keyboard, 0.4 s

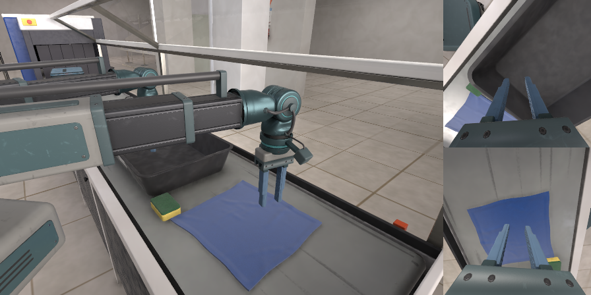R 116 372 498, 0 100 0, -91 0 -41, 34. L -244 372 816, 0 100 0, 2 0 100, 35. Camera 529, 0 42 91, 100 1 0

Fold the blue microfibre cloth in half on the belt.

R> d16 s2 q6 L> d76 s41 e16
